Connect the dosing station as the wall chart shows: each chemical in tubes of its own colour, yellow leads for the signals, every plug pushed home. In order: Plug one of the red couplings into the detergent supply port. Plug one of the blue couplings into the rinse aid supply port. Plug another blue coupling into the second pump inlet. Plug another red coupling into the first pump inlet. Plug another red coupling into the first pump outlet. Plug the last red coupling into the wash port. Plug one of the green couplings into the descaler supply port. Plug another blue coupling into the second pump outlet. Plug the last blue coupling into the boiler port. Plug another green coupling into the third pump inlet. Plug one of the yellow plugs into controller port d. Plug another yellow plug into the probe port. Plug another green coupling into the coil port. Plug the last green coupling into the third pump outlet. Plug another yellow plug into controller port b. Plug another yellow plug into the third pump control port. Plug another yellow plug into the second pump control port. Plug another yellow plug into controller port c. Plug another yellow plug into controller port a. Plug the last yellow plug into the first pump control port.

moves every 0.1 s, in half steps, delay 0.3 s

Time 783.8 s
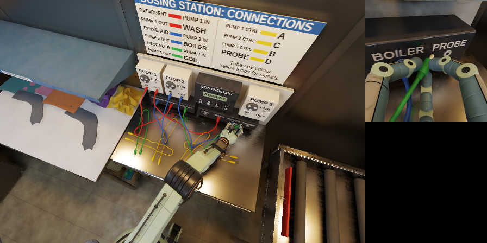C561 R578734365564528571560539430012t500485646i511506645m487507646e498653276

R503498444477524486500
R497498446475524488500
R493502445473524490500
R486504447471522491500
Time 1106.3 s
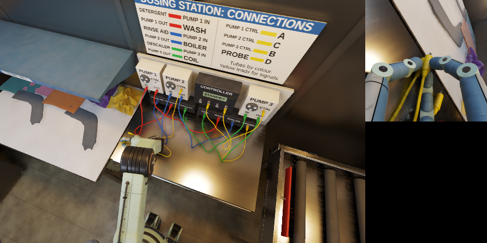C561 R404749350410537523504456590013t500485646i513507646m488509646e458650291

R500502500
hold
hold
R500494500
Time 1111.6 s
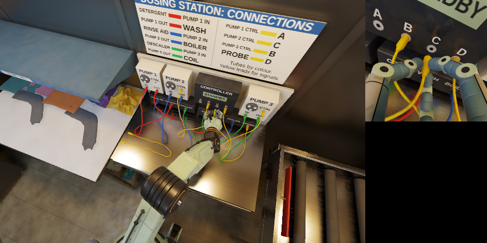C561 R542708375522536591594515471009t500487646i511506645m490507645e485631265

hold
R502500502502502500500
R503502506504504498500
R505502510506504497500
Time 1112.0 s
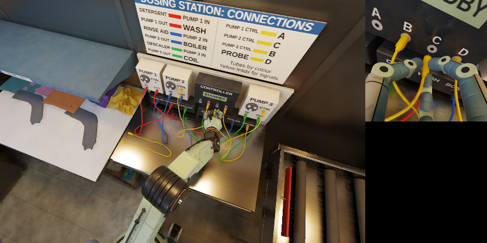C561 R542708376523535591594515471010t500486646i511506645m489507645e485631266

R507502511508504497500
R505502506506502499500
hold
R500498500
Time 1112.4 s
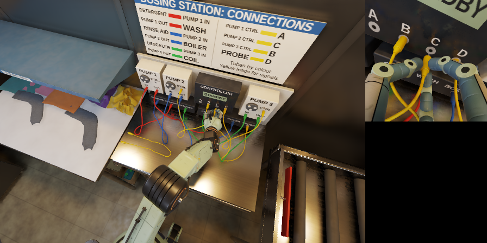C561 R542708377525532591594515469010t500486646i511506645m489507645e486632267

hold
hold
R500500502
R500498502
R498498502
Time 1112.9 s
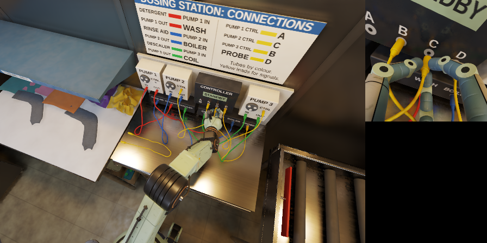C561 R543708378526530592594515469010t500486646i511506645m489507645e486633268

R500500504
hold
R502500504
R502500504
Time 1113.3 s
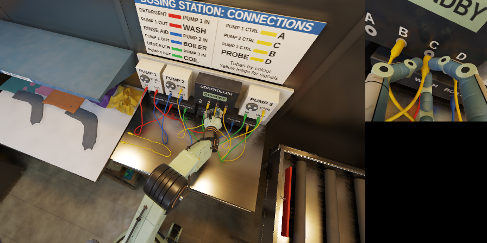C561 R543708379526530592594515469010t500486646i511506645m489507645e486633268

R502500504
R502500504
hold
Rt500503499i497497498m504498498
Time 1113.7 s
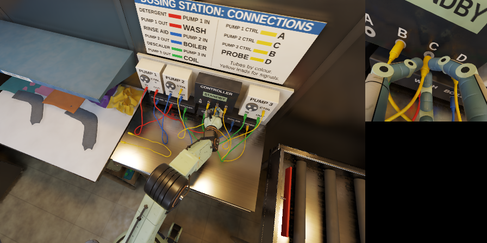C561 R543708379526530592594515469010t500486646i511506645m489507645e486634268

hold
Rt500505498i495496497m506497497
Rt500514492i484490489m516491489
R502502502502500500500t500524485i473484478m527484478
Rt500520488i476486482m523486483
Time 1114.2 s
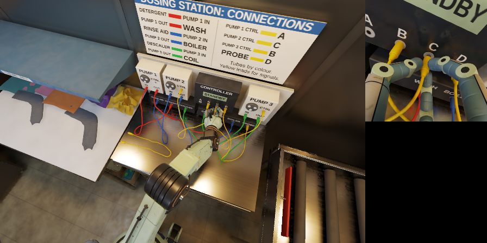C561 R543708380526530592594515469009t500486646i510505645m489507645e486634268

R500502500502502498500t500520488i477486482m522486483
Rt500521487i475485480m524485481
R500502502500500500500t500519488i478487483m521487484
R501502506
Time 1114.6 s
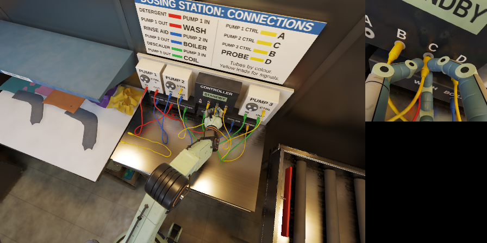C561 R543708380526529592594515469006t500488645i510505644m491506644e486634269

R503502510t500521487i475485480m523485481
R503502512t500524484i472483476m526483477
R505502514t500527482i469482472m529481473
R505502516
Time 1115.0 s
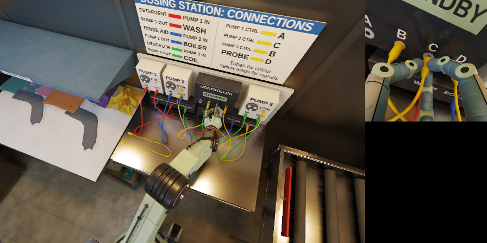C561 R543708380526528592594515469006t500488645i510505644m491506644e486635269

R506502519
R506502519
R505502516
R505502516
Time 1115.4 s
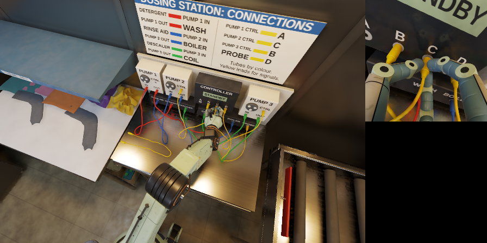C561 R544708381526528592594515469006t500488645i509505644m491506644e487636270

hold
Ri469482472m530481473
hold
hold
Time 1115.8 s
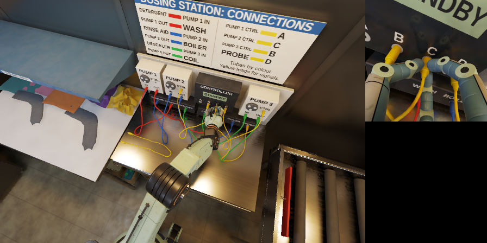C561 R544708382526528592594515469006t500488645i509505644m491506644e487636270

R503502512t500521487i475486480m524485481
R499502508t500515491i481489487m518488487
R500502504t500510495i487493493m511492493
R498500500t500507496i491495495m508494495
R498500498t500506498i493497497m506496497
R498500498t500504499i495497498m504497498
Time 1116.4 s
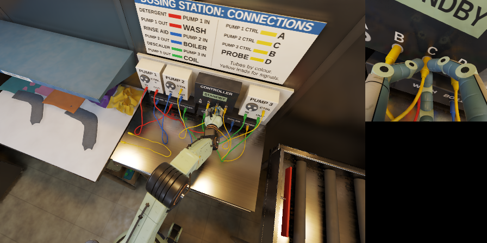C561 R544708382526528592594515469006t500488645i509505644m491506644e487636270

Rt500502500i498499500m501499500
Rt500501499i498499499m500499499
Ri499499499m500499499
hold
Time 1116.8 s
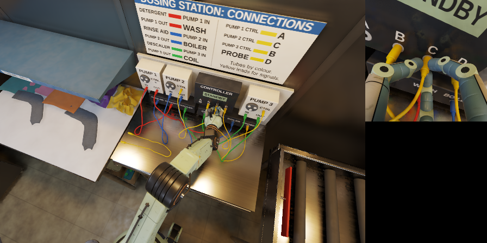C561 R544708381526528592594515469009t500486646i510506645m490507645e487635270

hold
R502498496t500501500i499500500m501499500
R505492490500502500500t500499500i500500501m499500500
R505484484t500497500i502501500m498501500
R506478478500502498500t500497500i503502500m497502500
R500472472499498494500
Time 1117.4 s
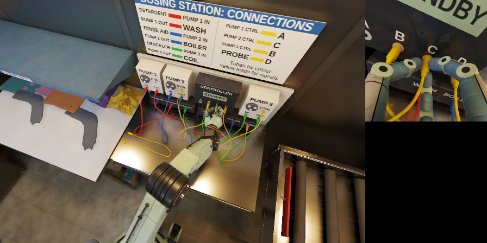C561 R544708381527528592594515468011t500485646i511506645m488507645e487635269

R489466469495490488500t500498500i504502500
R471462467491482483500i503502501m498501501
R451460466488476479500t500498500i503502501m498501501
R434464468488472479500
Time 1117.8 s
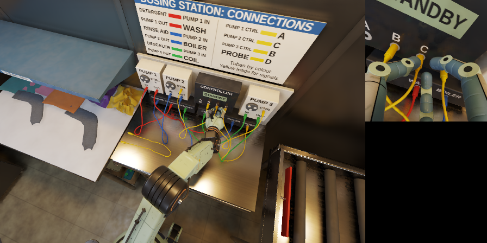C561 R544703376527528592594511469017t500482646i513508645m486509645e485631266

R424472471488472481500t500499501m498500501
R418478477489472483500
R413482483489472485500
R413488485489472487500
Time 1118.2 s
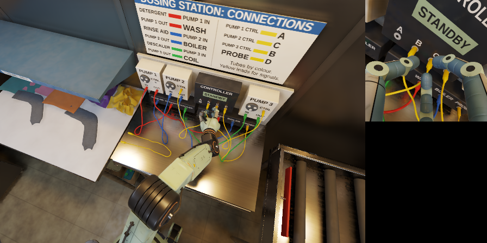C561 R532695369515532593599495486022t500480646i516509646m484510646e480622258

R413492485491472489500
R413496487493472489500
R410500490493472489500
R412504493491472491500
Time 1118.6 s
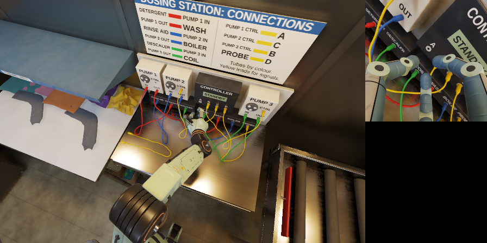C561 R513691364500538592598483507023t500480647i517510646m483510647e472616251

R414508493491472491500
R416510495493472491500
R412512496493470491500
R410516496493470491500
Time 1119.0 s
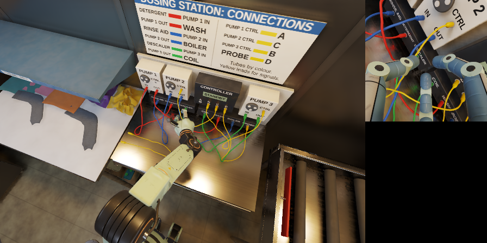C561 R494692362485544588593476527023t500480647i517510646m483510647e467612247

R408520494493470491500
R408524494495470494500
R410524498495470494500
R416526501493470491500
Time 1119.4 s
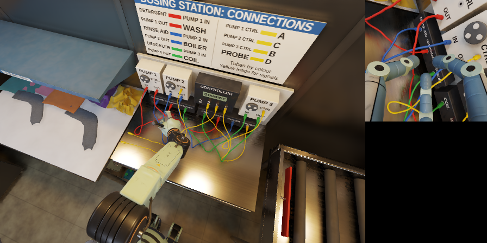C561 R474695361470550581583472548023t500480647i517510646m483510647e463612246

R416532501493468491500
R419536503495468492500
R419540507495468492500
R421544509495468490500
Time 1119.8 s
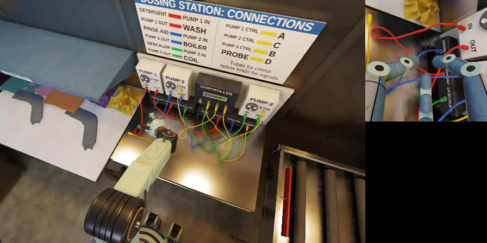C561 R454701360457557570568470567023t500480647i517510646m483510647e461612249

R425546514495468490500
R429552512495468490500
R431556510495468488500
R435560508495468486500
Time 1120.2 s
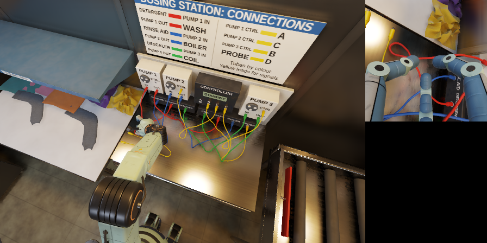C561 R436710361446563556548468582023t500480647i517510646m483510647e459616257

R439564509497468486500
R447566512499468486500
R457566512499470484500
R471560512499476486500
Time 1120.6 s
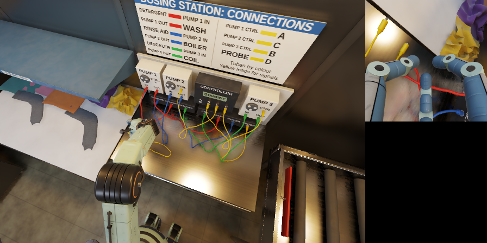C561 R421723363441571539523468592023t500480647i517510646m483510647e455624269

R483550507499484490500
R492540503499490494500
R498532504498496498500
R500522502
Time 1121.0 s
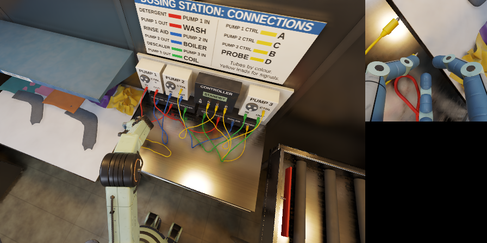C561 R412737365442577526500468595023t500480647i517510646m483510647e451634280

R502508500498500500500
hold
R500500500
hold
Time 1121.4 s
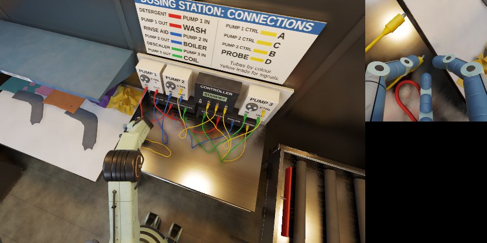C561 R412743366443578523496469595023t500480647i517510646m483510647e450638284

R498508500
R498518498
R500522496
R500520498
R500516498
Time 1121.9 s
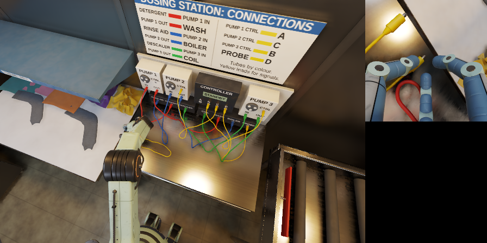C561 R412744366443579523496469595023t500480647i517510646m483510647e450639285

R500512498
hold
hold
hold
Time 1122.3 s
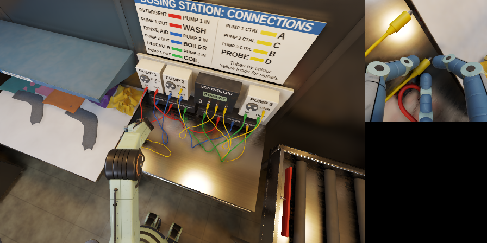C561 R412748365443579523496469595023t500480647i517510646m483510647e450641286

R502506502t500504500i496498500m505497500
hold
R500506502t500504500i496498500
R500506500
R498506500t500502499i496497498m505497497
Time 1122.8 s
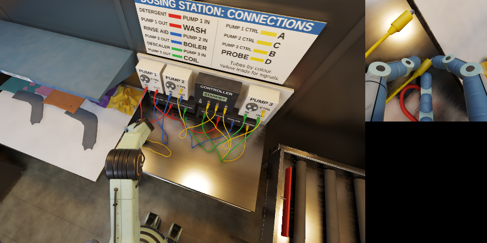C561 R412749365443579523496469595018t500484646i515509646m485509647e450641286

R498506500t500505498i492495496m509494495
Rt500505498
Ri495497498
Rt500503499i497498498m505494497
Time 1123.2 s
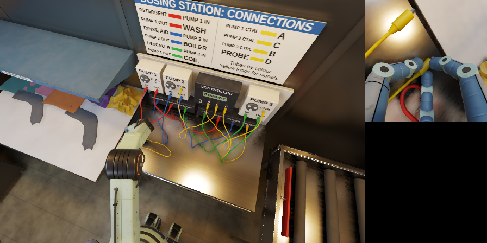C561 R412749365443579523496469595011t500487645i511506646m488509646e450641286

hold
R498504500500500498500
R495492494502500498500
R487480483504498500500
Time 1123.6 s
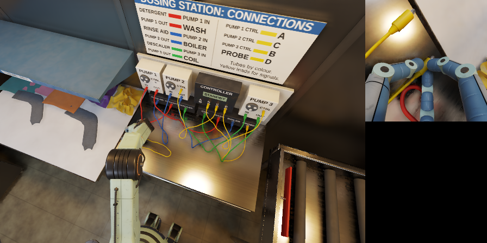C561 R412749365443579523496469595008t500487645i509505644m490508646e450641286

R477474468504494500500t500504498m505494497
R468476455500492500500t500502499i501501501m503496498
R466486453498492500500
R472498457498492500500
